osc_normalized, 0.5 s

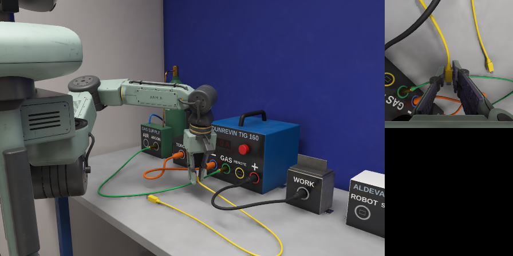R 641 0 78, 8 17 -98, -91 41 0, 15. Base. Camera -45 -698 450, 67 71 -22, 72 -69 0

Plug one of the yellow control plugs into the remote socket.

[0.141, -0.058, 0.009, -0.006, 0.000, -0.570, 0.90, 0.000, 0.000, 0.000]
